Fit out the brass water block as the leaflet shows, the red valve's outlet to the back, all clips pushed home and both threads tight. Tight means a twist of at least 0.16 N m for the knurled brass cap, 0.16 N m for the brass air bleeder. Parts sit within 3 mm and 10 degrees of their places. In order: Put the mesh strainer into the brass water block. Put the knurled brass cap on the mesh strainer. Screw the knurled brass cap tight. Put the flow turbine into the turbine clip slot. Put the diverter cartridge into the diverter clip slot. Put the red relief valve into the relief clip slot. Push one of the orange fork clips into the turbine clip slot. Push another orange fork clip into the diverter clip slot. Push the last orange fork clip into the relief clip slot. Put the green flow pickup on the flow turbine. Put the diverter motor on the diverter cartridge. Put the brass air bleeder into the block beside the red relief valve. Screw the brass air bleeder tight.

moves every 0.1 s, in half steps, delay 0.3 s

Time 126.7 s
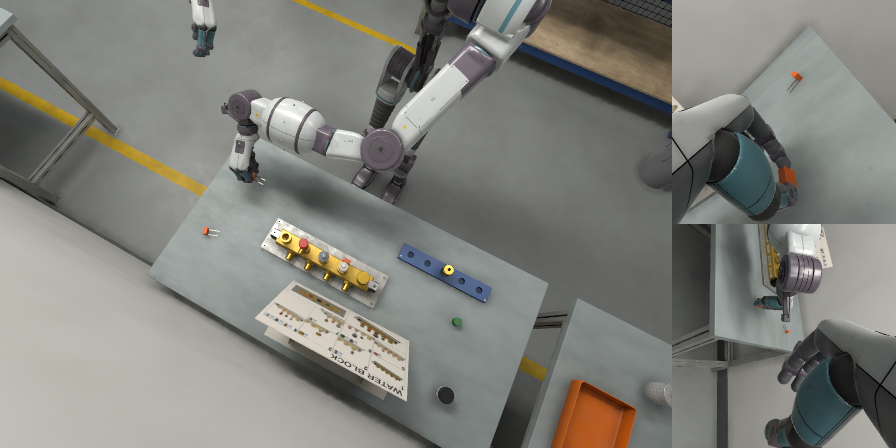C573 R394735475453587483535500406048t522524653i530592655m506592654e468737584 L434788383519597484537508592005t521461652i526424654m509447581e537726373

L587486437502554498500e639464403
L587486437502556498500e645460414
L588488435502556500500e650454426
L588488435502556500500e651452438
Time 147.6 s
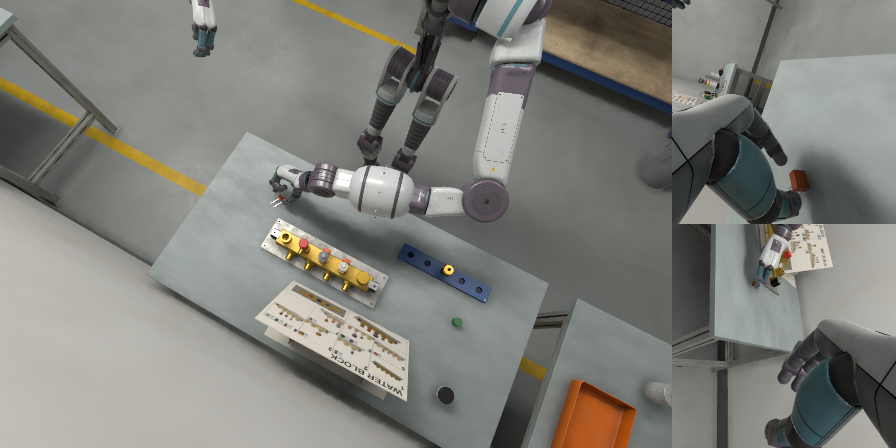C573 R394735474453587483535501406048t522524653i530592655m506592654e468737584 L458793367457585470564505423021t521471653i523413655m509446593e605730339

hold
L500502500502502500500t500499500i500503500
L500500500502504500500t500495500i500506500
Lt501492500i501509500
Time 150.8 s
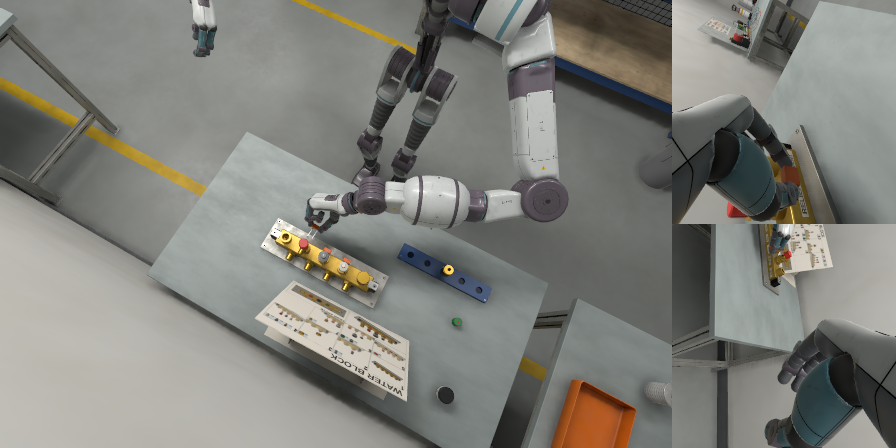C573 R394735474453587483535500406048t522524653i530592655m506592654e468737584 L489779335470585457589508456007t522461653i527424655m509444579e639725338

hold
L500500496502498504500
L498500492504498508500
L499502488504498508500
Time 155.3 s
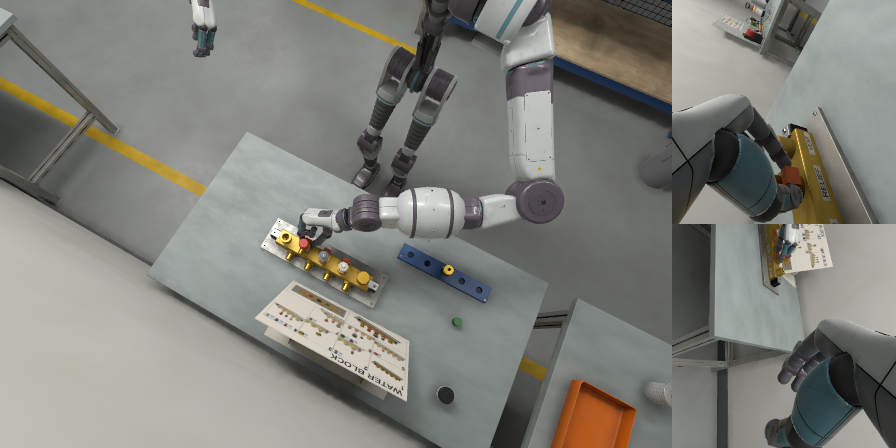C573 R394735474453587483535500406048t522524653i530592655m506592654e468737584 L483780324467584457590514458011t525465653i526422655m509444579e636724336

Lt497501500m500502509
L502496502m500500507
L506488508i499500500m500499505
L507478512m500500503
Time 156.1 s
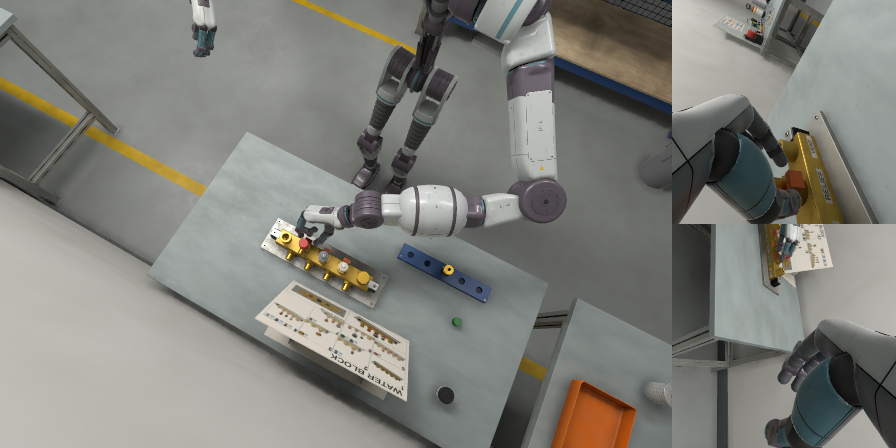C573 R394735474453587483535500406048t522524653i530592655m506592654e468737584 L484776326466584457590514458018t522469653i523415654m509446592e637723337

L507460514
L505472510
L502486504
L500496502
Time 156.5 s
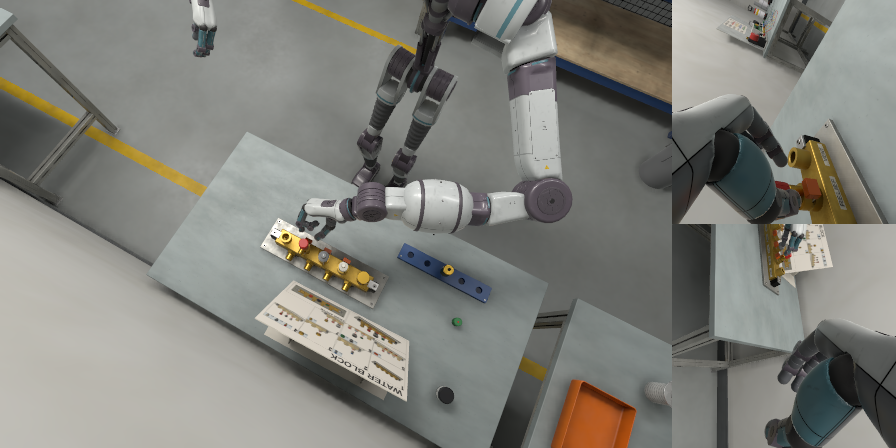C573 R394735474453587483535500406048t522524653i530592655m506592654e468737584 L485768328466584457590514458018t522469653i523415654m509446593e639721336

hold
hold
Li500499500
Lt500506501i501491502m499499507
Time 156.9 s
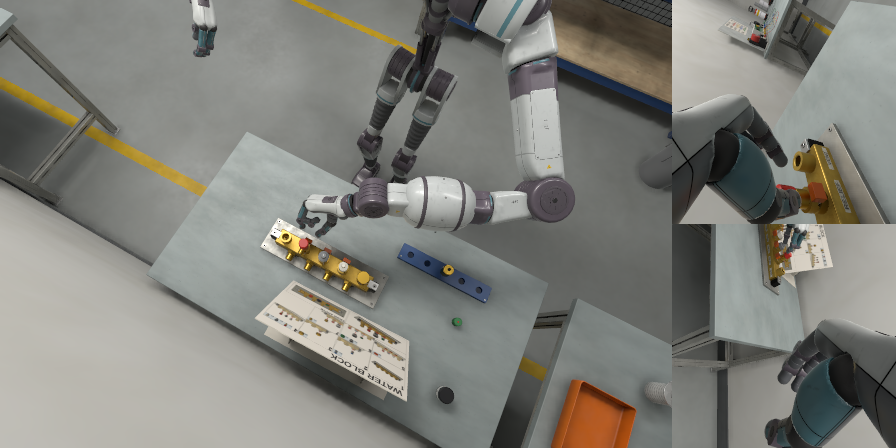C573 R394735474453587483535500406048t522524653i530592655m506592654e468737584 L486765329466584457590514458018t522469653i523415654m509446593e639719335

Lt499521503i503475503m498493530
Lt500534501i507464501m498464554
Lt500536498i508468498m498438551
Lt501525496i508480496m502442529
Lm502462506
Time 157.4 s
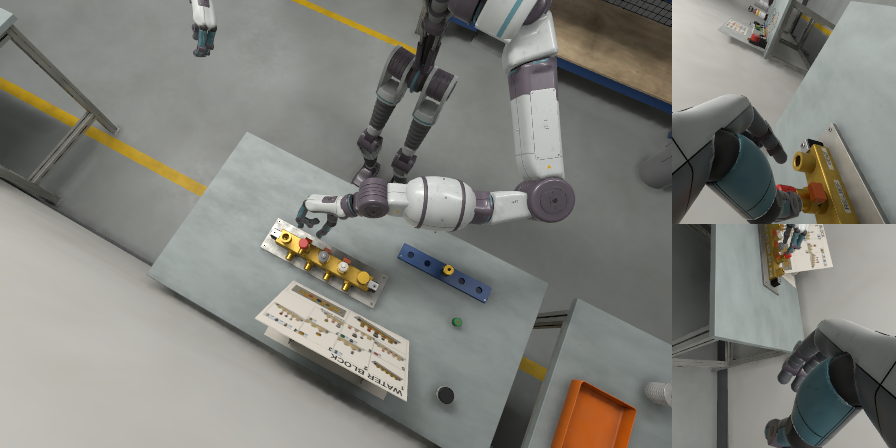C573 R394735474453587483535500406048t522524653i530592655m506592654e468737584 L486765329466584457590514458031t521477655i524404657m508446604e639719335

Lm502479500
hold
L506500496t500498501i500502501m501506501
L525500485t500495501i500506501m501512500
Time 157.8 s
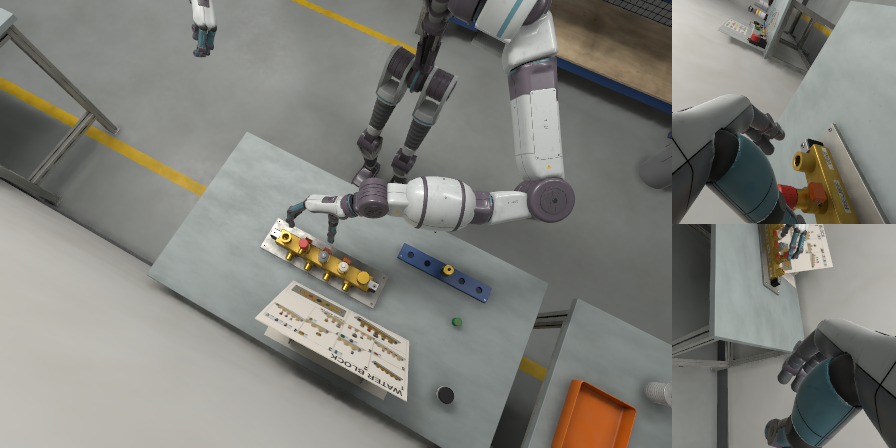C573 R394735474453587483535500406048t522524653i530592655m506592654e468737584 L486765329467584457590514458116t522513652i533371654m508381655e639719335

L548500472500500498500t500491501i500509501m500511500
L574500458t500489501i500510500m500508500
L589500449498500498500t500489501i500509500m500509500
L597502443498500496500i500510500m500511500e584452510
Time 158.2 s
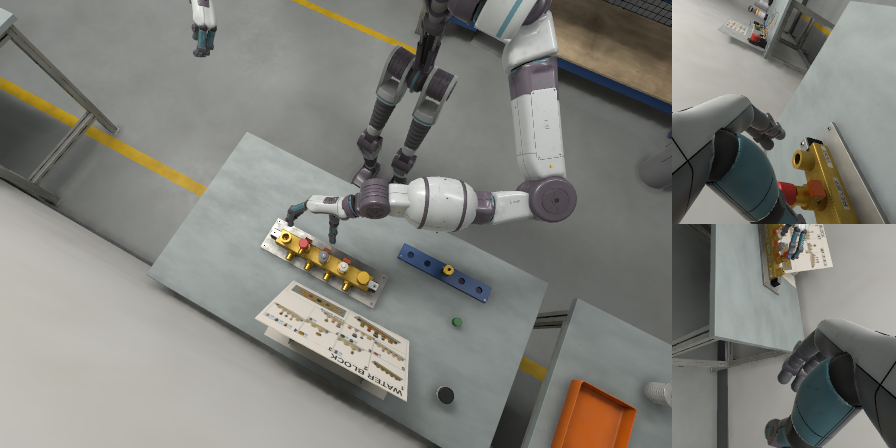C573 R394735474453587483535500406048t522524653i530592655m506592654e468737584 L488765328467584457590514458115t522512652i534373655m509379655e641719335

L597502443t499496499i500510500m500511500
L595500443500500496500t499494499i500511500m500511500
L597502445500500496500t500491500i500510500m500511500
L597498443498500496500t500491500i500511500m500511500
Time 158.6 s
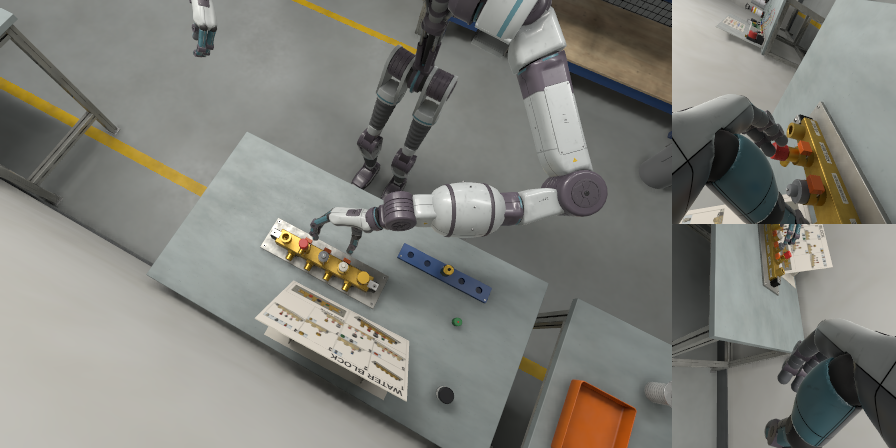C573 R394735474453587483535500406048t522524653i530592655m506592654e468737584 L506766318468584456590512458090t522499654i533386655m509391655e657711337

L597500443498500496500t500490500i500511500m500511500
L595502443498500496500t500490500i500511500m500505500
L595502443t500490500i500506500m500505500e555468525
L597502445500500496500t500490500i500506500
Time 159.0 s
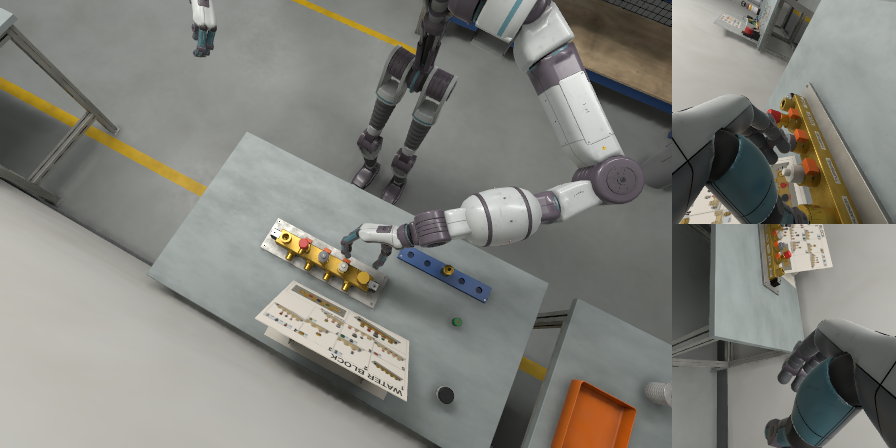C573 R394735474453587483535500406048t522524653i530592655m506592654e468737584 L527766306470585456590510458067t521490654i533400655m509405655e674703342

L597504443t500490500i500504500
L595504443498500496500t500496499i500504499m500503499
L597508445498500494500i500501500m500501500
L597508445t500498500
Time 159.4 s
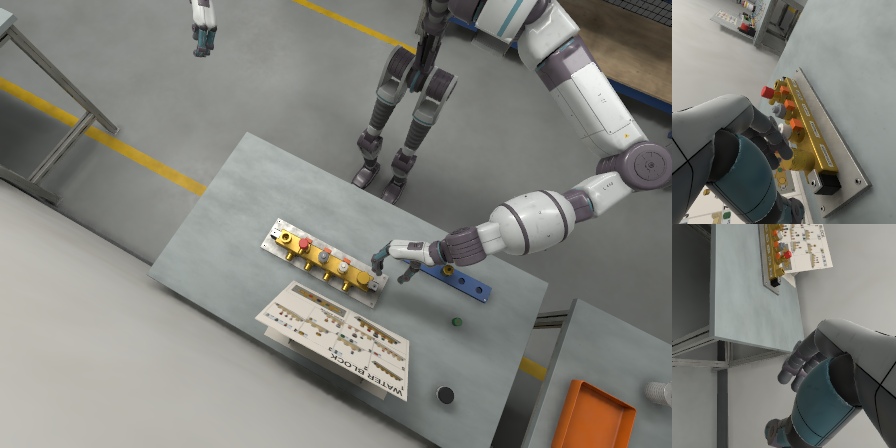C573 R394735474453587483535500406048t522524653i530592655m506592654e468737584 L548766294472585455590507457046t521478654i533410655m509412655e686696348

L595512445498498496500t500494499i500502499m500502499
L595518443498498496500t500501500i500501500m500499500e523484517
L595522445498500496500t500499500m500499500e517486513
L593528445498500496500
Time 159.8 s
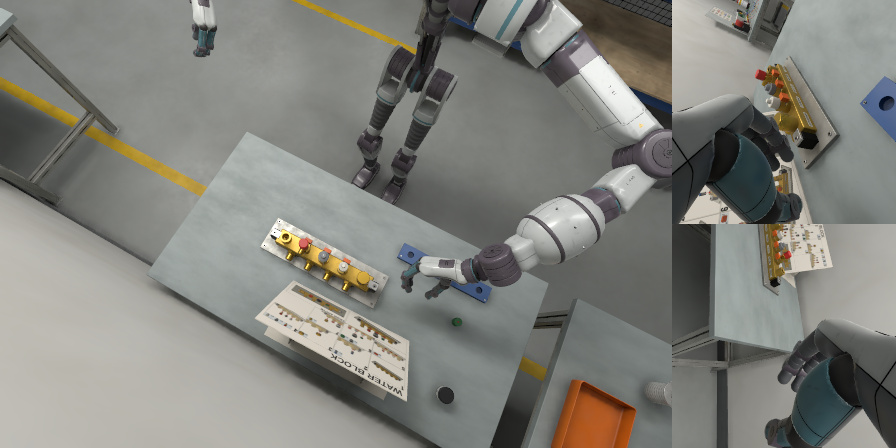C573 R394735474453587483535500406048t522524653i530592655m506592654e468737584 L569767282474585454590505457039t521473653i533413655m509414655e695693354

L589542451
L578552456498498496500
L562560465
L535556478
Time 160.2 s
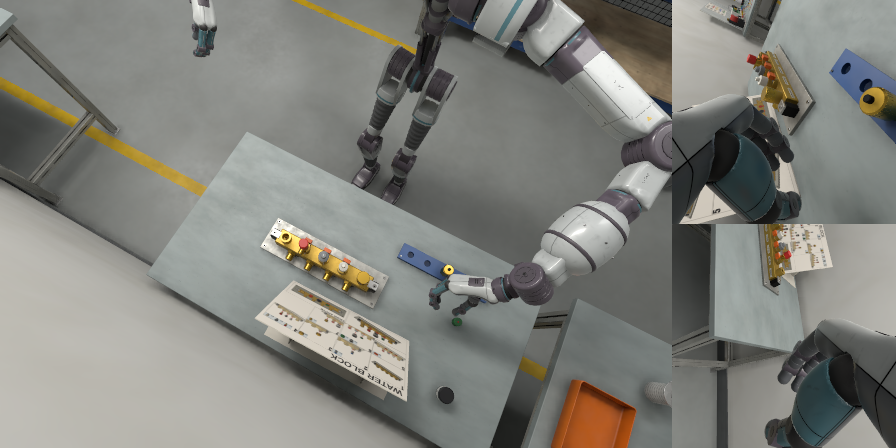C573 R394735474453587483535500406048t522524653i530592655m506592654e468737584 L589772270476585453590502457037t521471653i533414655m509414654e699691357

L515544491
L504524498
hold
L500498500
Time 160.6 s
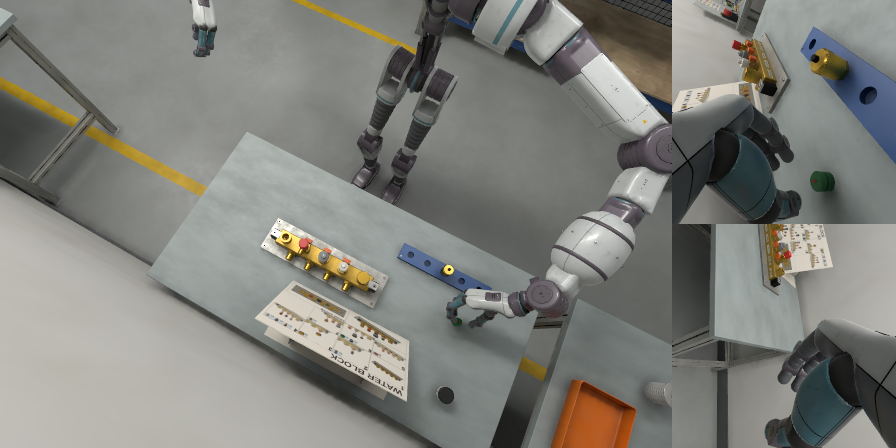C573 R394735474453587483535500406048t522524653i530592655m506592654e468737584 L603783262477585453591501458036t521471653i533414655m509414654e698695357

hold
hold
hold
L500500498
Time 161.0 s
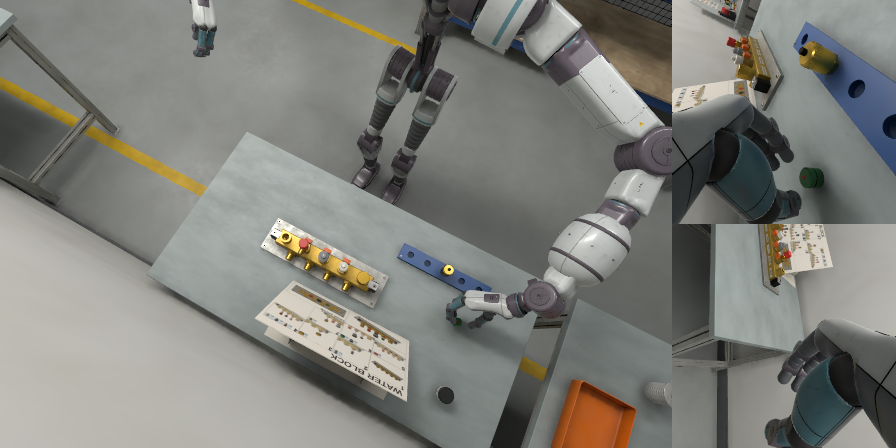C573 R394735474453587483535500406048t522524653i530592655m506592654e468737584 L603786262478585452591500458036t521470653i533414655m509414654e698696357

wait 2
L500506498508500496500
L498512496516502495500
L496518496522502493500
L496524496525500489500e460516470
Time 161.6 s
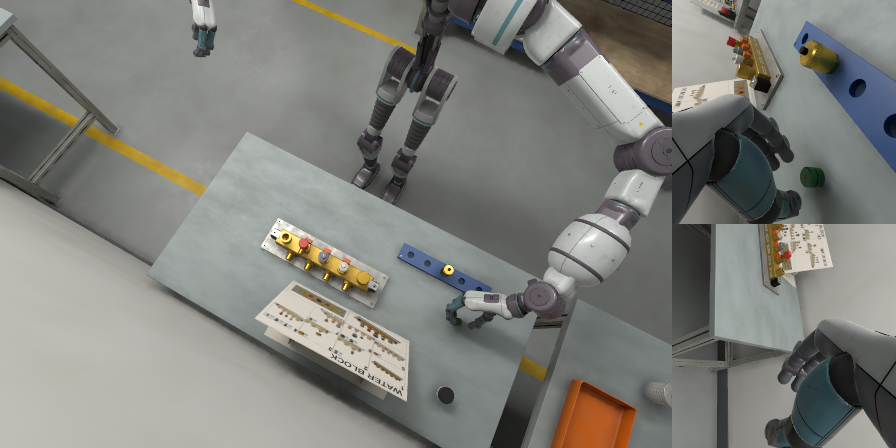C573 R394735474453587483535500406048t522524653i530592655m506592654e468737584 L603786262478585452591500458036t521470653i533414655m509414654e698696357

L498526494527500489500e454516468
L498526494524502491500
L498520496520502493500
L498516498514500493500
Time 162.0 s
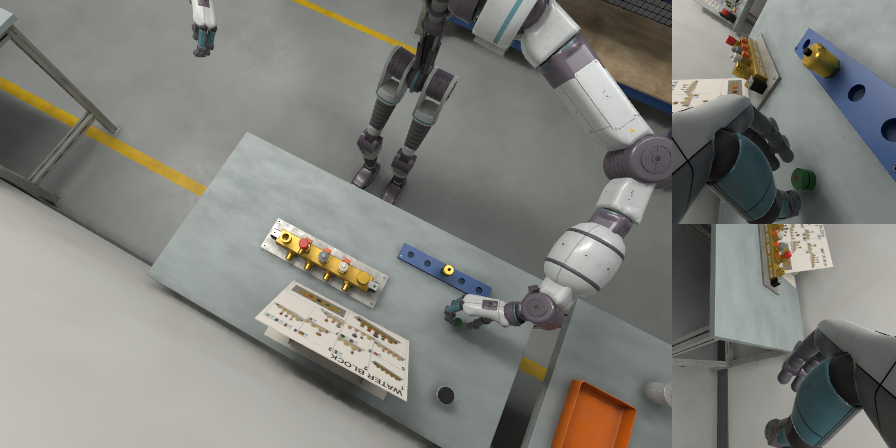C573 R394735474453587483535501406048t522524653i530592655m506592654e468737584 L603790262482592466590502457036t521470653i533414655m509414654e691699352

hold
L500504500502500498500
hold
L500500500
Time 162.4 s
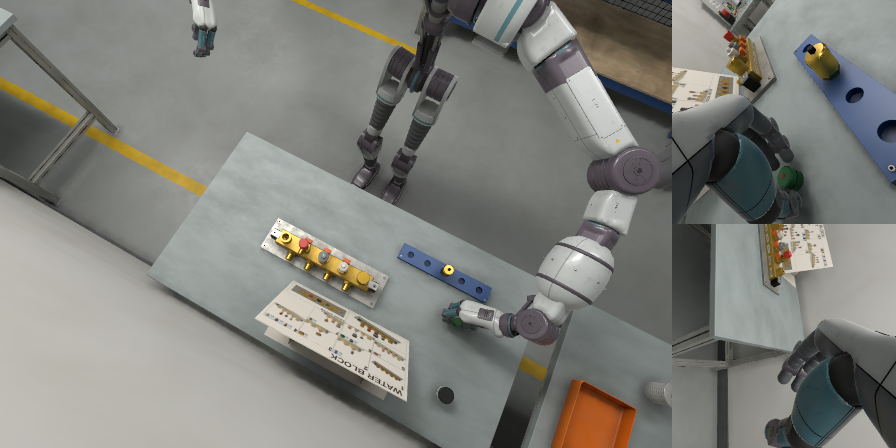C573 R394735474453587483535501406048t522524653i530592655m506592654e468737584 L603795261487597480590504457036t521470653i533414655m509414654e682703347

Lt500499500i500502500m500501500
Lt500496500i500506500m500505500
Lt500492500i500509500m500508500
Lt500490500i500510500m500511500
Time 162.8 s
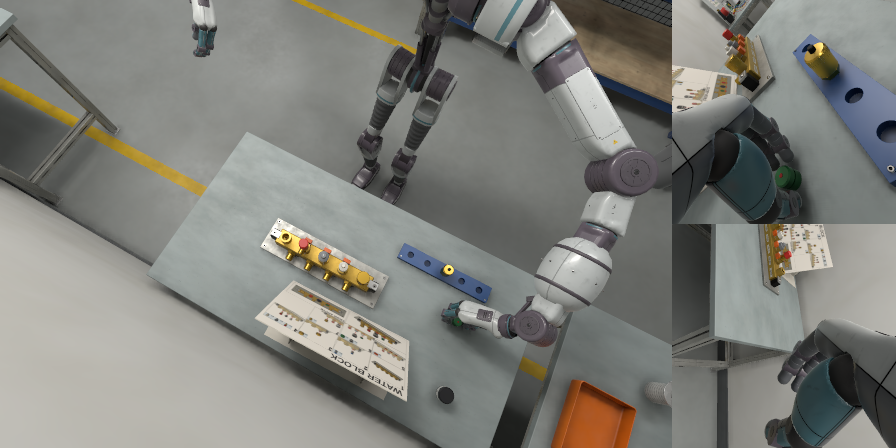C573 R394735474453587483535500406048t522524653i530592655m506592654e468737584 L603795261487597481590503457036t521470653i533414655m509414654e682704347

Lt500490500i500506500m500505500
Lt500502500i500501500m500505500
L500500500t501491497i499506498m500504498
Lt502480493i498512496m499510495
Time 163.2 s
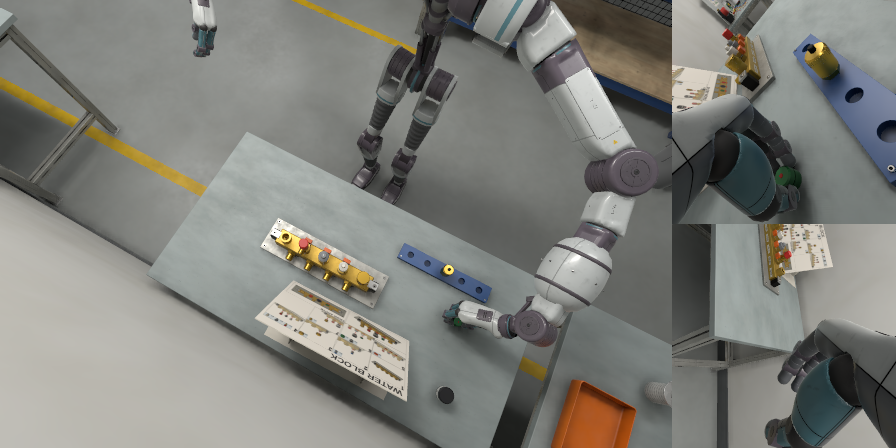C573 R394735474453587483535500406048t522524653i530592655m506592654e468737584 L603795261488597481590503457020t521463653i534423655m509423655e682704347

Lt503474491i498513495m499510494
Lt502480494i498510496m499508496
Lt502480494i498511497m500509497
L500496500
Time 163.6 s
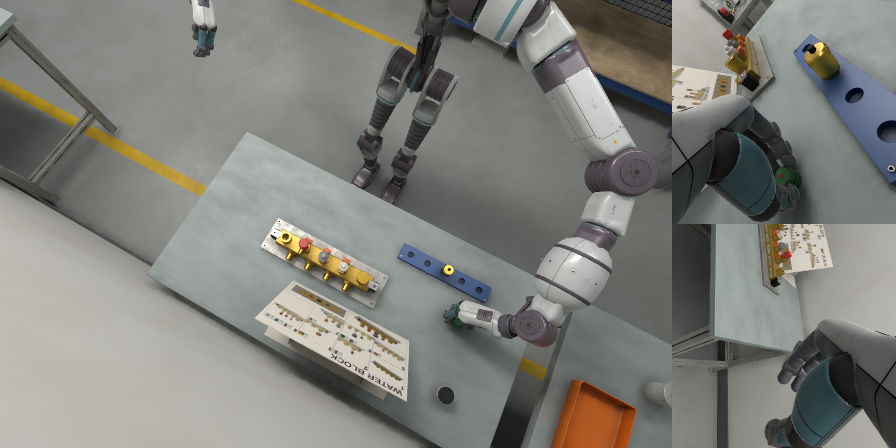C573 R394735474453587483535500406048t522524653i530592655m506592654e468737584 L603795261488597481590503457017t522462653i534425655m509424654e682704347

L498482502
L494466504
L477456511500504500500
L455452520502508500500
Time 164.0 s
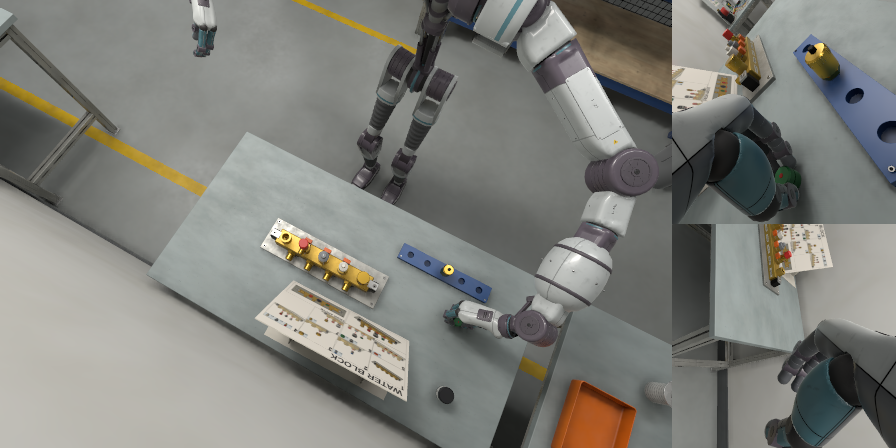C573 R394735474453587483535500406048t522524653i530592655m506592654e468737584 L603795261488597481590503457017t522462653i533425655m509424654e682703347

L432456528502512500500
L418460534500514500500e481490485
L410466539500516500500e475492483
L410470539500516500500e469498482
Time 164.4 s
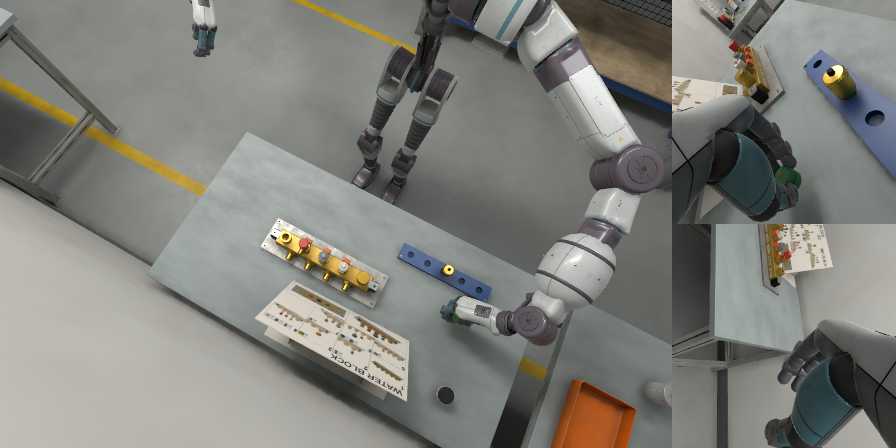C573 R394735474453587483535500406048t522524653i530592655m506592654e468737584 L597785264487598482588503453017t522462653i533425655m509424654e683701347

L410476541502516500500t502478494i498512496m499510496e463504480
L408474539502516500500
L408474539502516500500
L408472537500516502500t502479493
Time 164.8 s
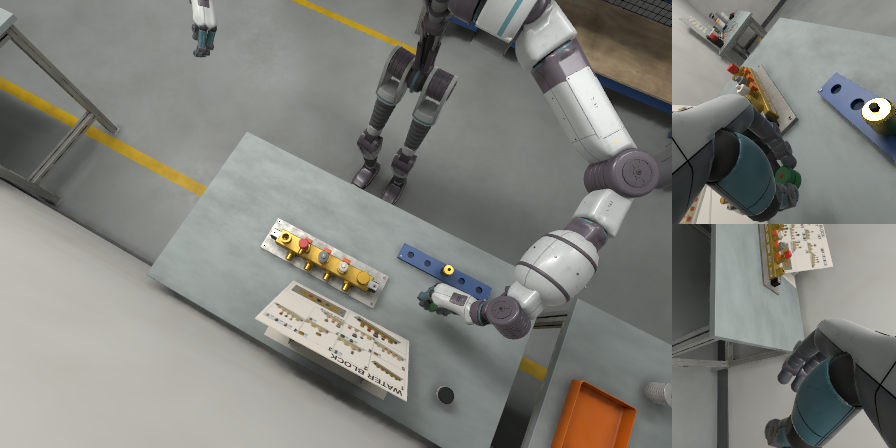C573 R394735474453587483535501406048t522524653i530592655m506592654e468737584 L577778273485597483582503443017t522462653i533425655m509424654e678699343

L410474541500516502500e451502479
L410476541500516500500e447500477
L408472539500516500500e443500477
L408478541502516500500e439506479
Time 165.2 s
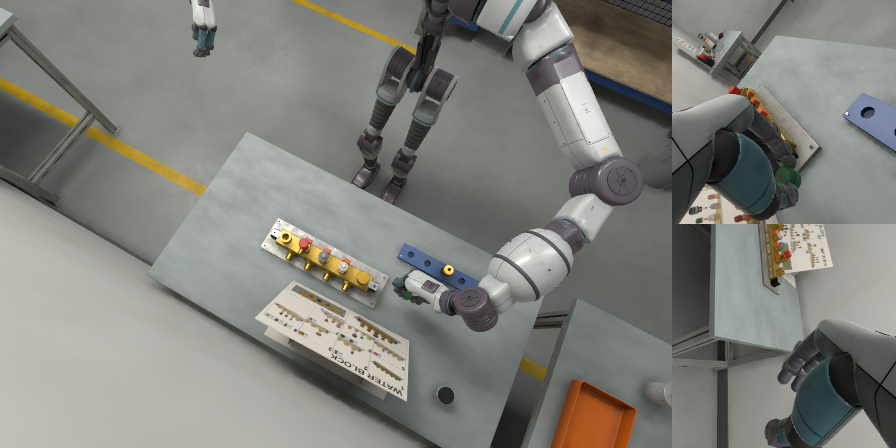C573 R394735474453587483535501406048t522524653i530592655m506592654e468737584 L557773281483597486575504434017t521462653i533425655m509424654e669701339

L408472539500514500500e437502481
L410474539500516500500e433502480
L410478541500516500500e427502482
L410482539500516500500t502478493e427502484
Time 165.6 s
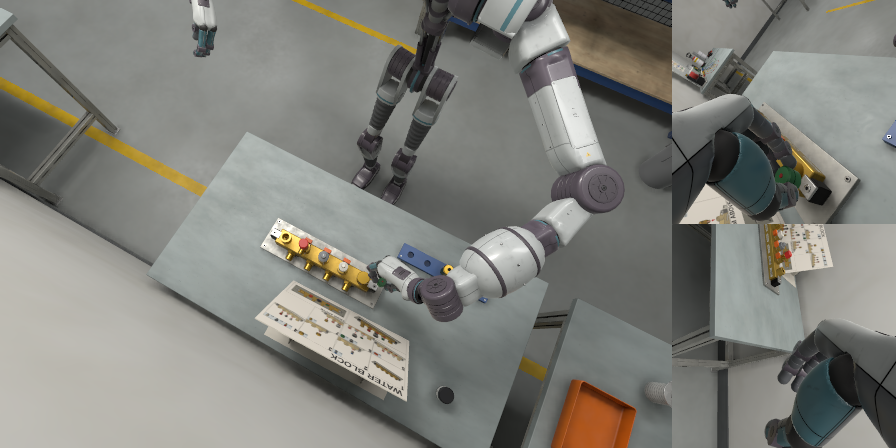C573 R394735474453587483535501406048t522524653i530592655m506592654e468737584 L538767290481598488567504426017t521462653i533425655m509424654e656701334

L420482534500512502500e433500488
L439498527502510500500e446506493
L463504514500506502500t502477492i498513495m499511495
L486514507
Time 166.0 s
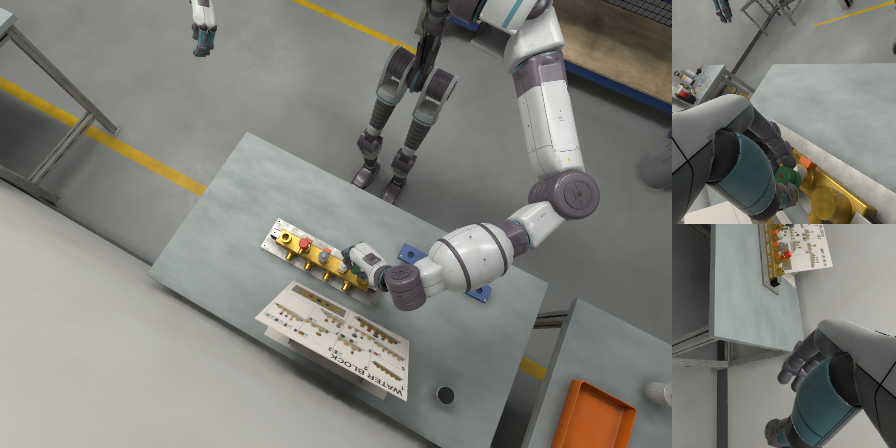C573 R394734474453587483535501406048t522524653i530592655m506592654e468737584 L518762298480597490558503418017t521462653i533425655m509424654e641701330

L500510502t503475492i498514495m499512495
Lt503475491
L500500500
hold
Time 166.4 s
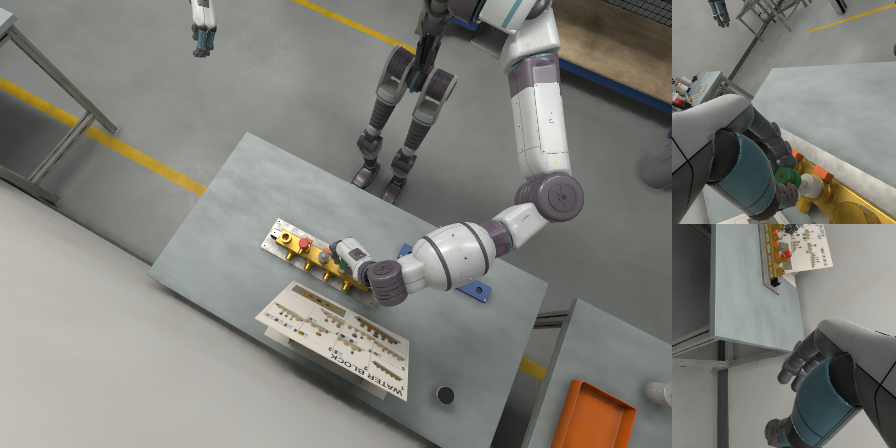C573 R394735474453587483535501406048t522524653i530592655m506592654e468737584 L511764301480597491555504416016t521462653i534425655m508424654e633703329

hold
hold
L502502500500502498500
L502506500502502496500
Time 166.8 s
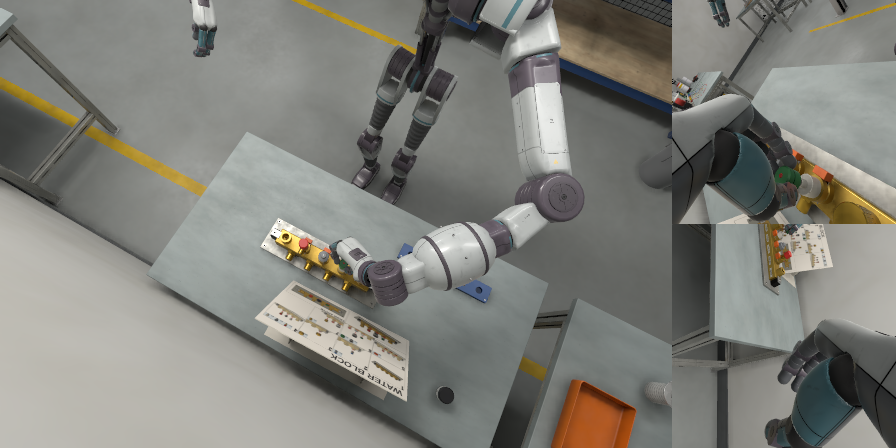C573 R394735474453587483535500406048t522524653i530592655m506592654e468737584 L511764302479597491555504416016t521461653i534425655m508424654e633703329

L500510500504500494500
L498512498
L498512500502500498500
L502512500
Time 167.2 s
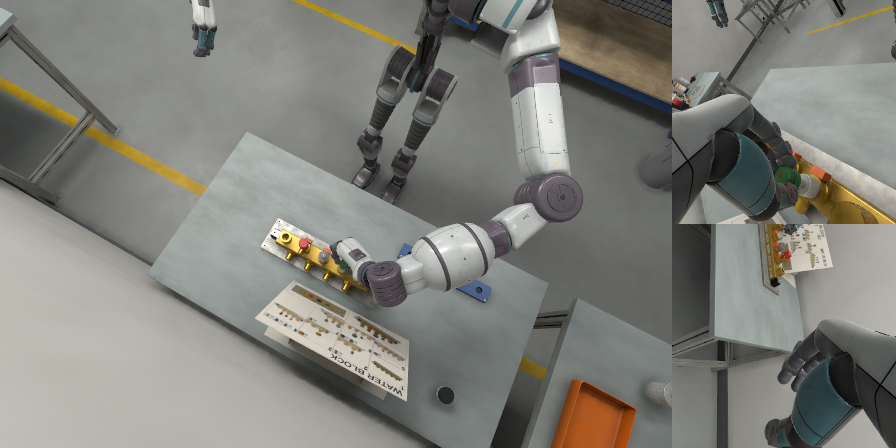C573 R394735474453587483535500406048t522524653i530592655m506592654e468737584 L512765301481598492554504416016t521461653i534425655m508424654e632703329

L502512500
L500512500
L500512500
L500512500
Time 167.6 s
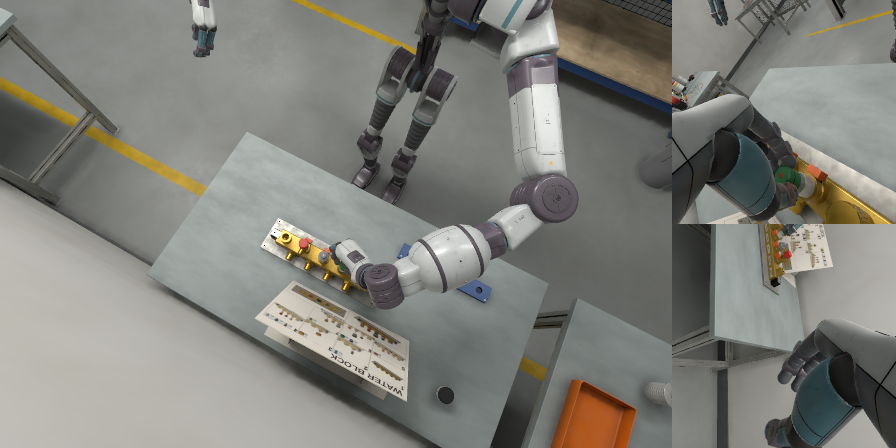C573 R394735474453587483535500406048t522524653i530592655m506592654e468737584 L512767301482598494554504416016t521461653i534425655m508424654e630704329

L500512500
L500514500t503473491i497515495m500513495
L500518500t503472490i497515494m500513494
L500522500
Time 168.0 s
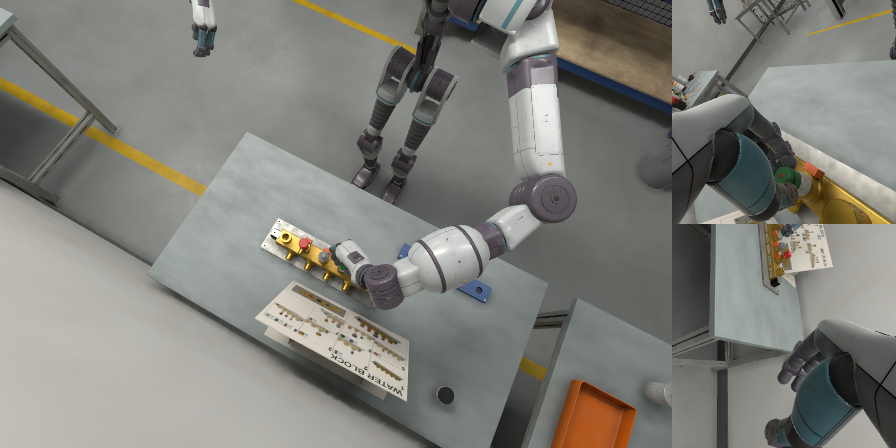C573 R394735474453587483535500406048t522524653i530592655m506592654e468737584 L512769301482598493554504416016t521461653i534425655m508424654e630706329

L500524498t504472490
L500522498
hold
hold
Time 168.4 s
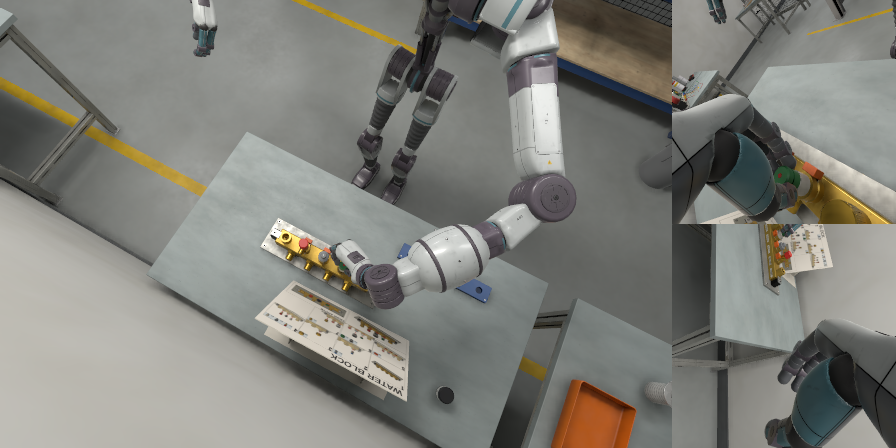C573 R394735475453587483535500406048t522524653i530592655m506592654e468737584 L512770302482598493554504416016t520462652i533426654m509424654e630706329

L500514498t503478493i499511496m499510496
L500508498t501493498i500504499m500504499
L500504500t500501500i499500500m501500500
L500502500i499499500m500499500
hold
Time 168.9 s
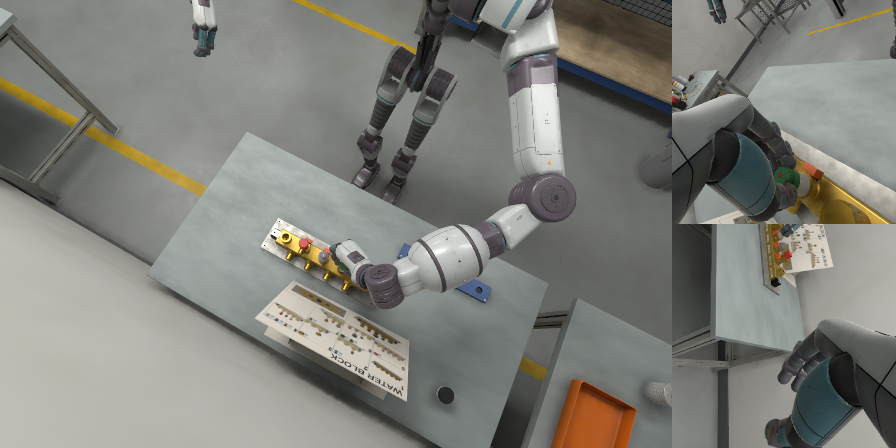C573 R394735475453587483535501406048t522524653i530592655m506592654e468737584 L512770302482598493554504416016t520462652i534425654m508424654e630706329

L500500498t501500500i500499500m500499500
Lt500502500i500497500m500497500
Lt501506500i500492500m500494500
Li500491500m500493500
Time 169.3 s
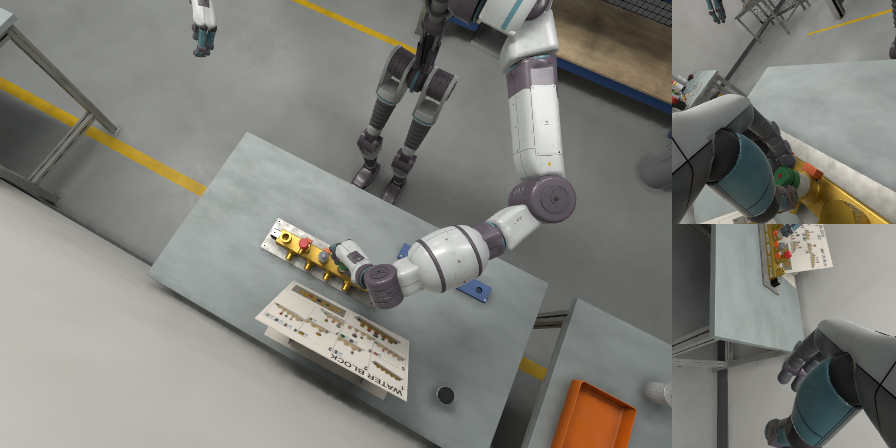C573 R394735474453587483535500406048t522524653i530592655m506592654e468737584 L512770302482598493554504416020t520464653i533424654m509422654e630706329

Lt501502500i500494500m500496500
L500498502t501500500i500498500
L500480502t500503500i500497500m500496500e500484496
L502460498t500507500i500494500m500493500e504474494
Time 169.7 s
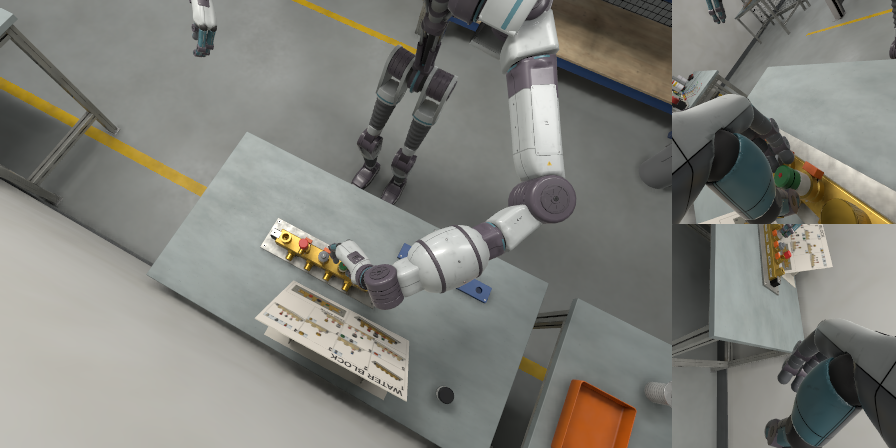C573 R394734474453587483535500406048t522524653i530592655m506592654e468737584 L512770301482598493554504416033t521469653i533415654m509416654e630706329

L509448488498496500500t500510500i500491500m500490500
L521454477498492502500t500509500i500492500m500492500
L538458456498486504500
L556466435496480506500
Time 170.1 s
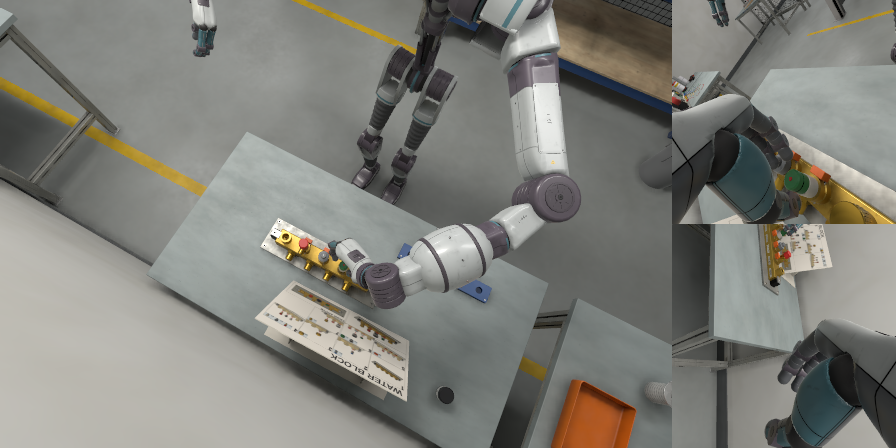C573 R394734474453587483535500406048t522524653i530592655m506592654e468737584 L512763301482598493555504416042t521473653i533410654m509410654e631703329

L564478423494476508500e562484507
L568490419492472508500e564486509
L568496417492472508500e559490511
L566498417490472507500
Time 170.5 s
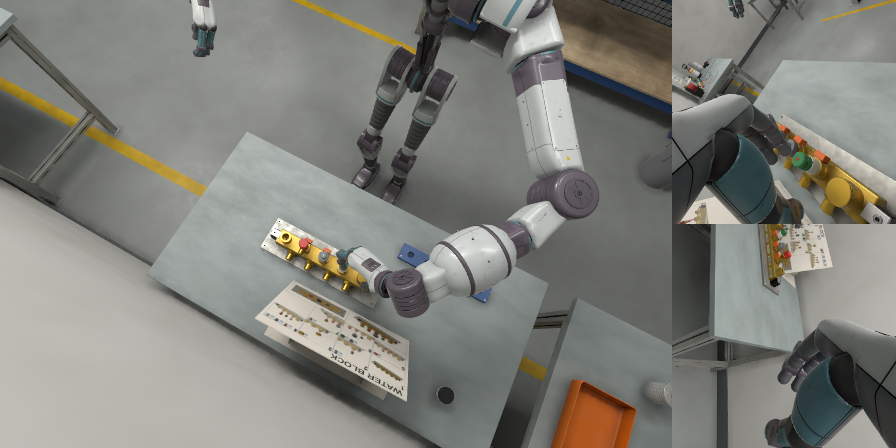C573 R394735474453587483535500406048t522524653i530592655m506592654e468737584 L521755290480597488564503423056t521480653i533404654m509404654e639699329

L566500417490472505500
L568502419490474505500
L568502419490474505500e541492512
L568500417488472505500e539490512
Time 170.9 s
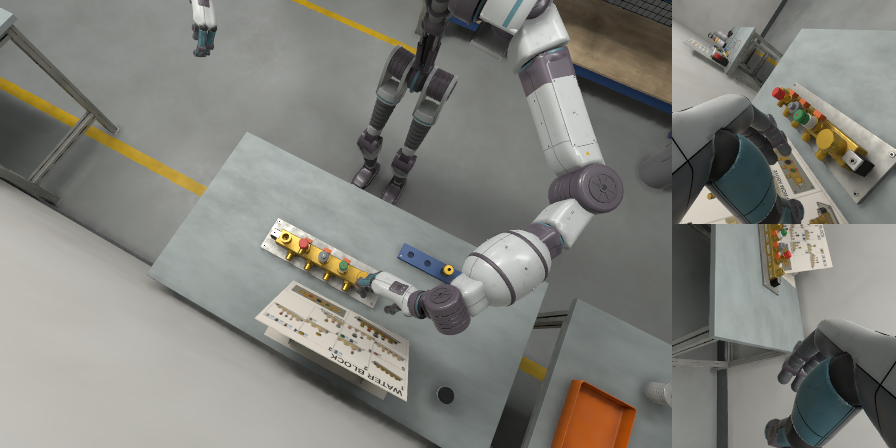C573 R394735474453587483535500406048t522524653i530592655m506592654e468737584 L535754272479595477579503438056t521480653i533404654m509404654e652697331

L566500417488472503500e533492512
L566502419488472503500e528496509
L564502419488474503500e524498509
L566502419488474503500e520496507
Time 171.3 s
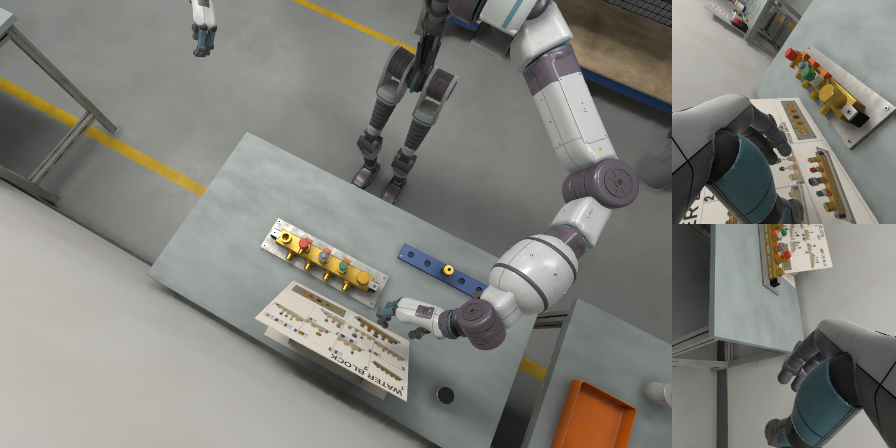C573 R394734474453587483535500406048t522524653i530592655m506592654e468737584 L550754254481592466589502455056t521480653i533404654m509404654e660696334

L566504419488472501500
L564506419486472501500
L562516419486474499500
L562530421488474499500
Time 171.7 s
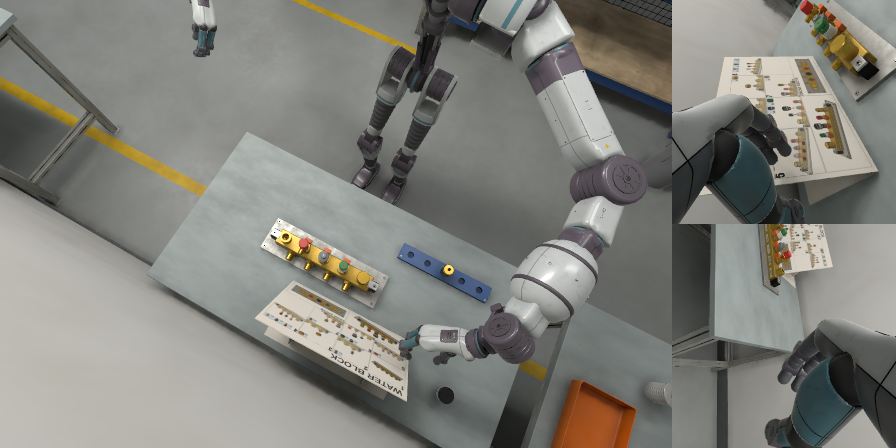C573 R394735474453587483535500406048t522524653i530592655m506592654e468737584 L565754236487589456596501474056t521480653i533404654m509404654e665695336

L554548429490476499500e488514497
L545566440490478499500e482520497
L532582456492484500500e478532499
L524588471494490498500
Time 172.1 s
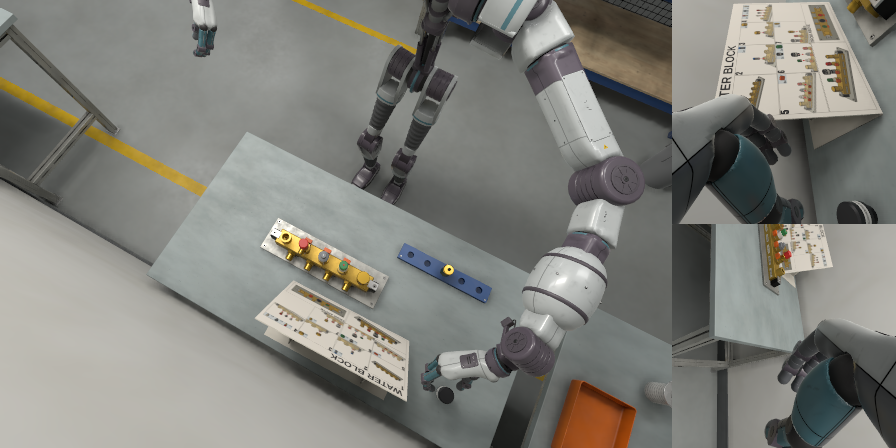C573 R394735474453587483535500406048t522524653i530592655m506592654e468737584 L579758218496585447600500493056t521480653i533404654m509404654e665697336

L511580489496496498500
L502554496
L498528500
hold
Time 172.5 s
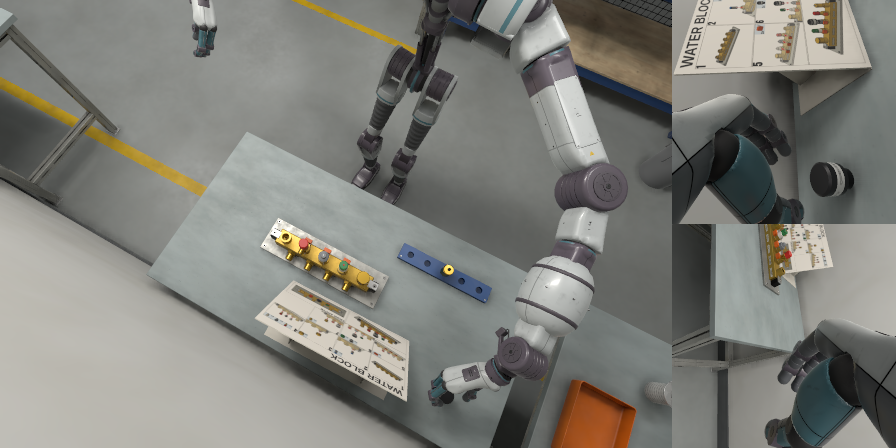C573 R394735474453587483535501406048t522524653i530592655m506592654e468737584 L586775209502583444600499503056t521480653i533404654m509404654e660703335

hold
hold
L502514502
L502528502500500502500
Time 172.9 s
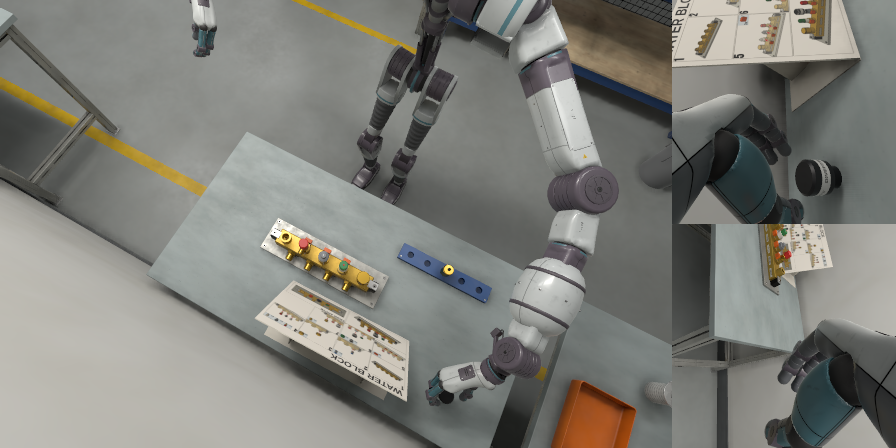C573 R394734474453587483535500406048t522524653i530592655m506592654e468737584 L586780209502582443600500503056t521480653i533404654m509404654e658707336

L502538502
L502538500500500502500
L500534500500500502500
L500526500
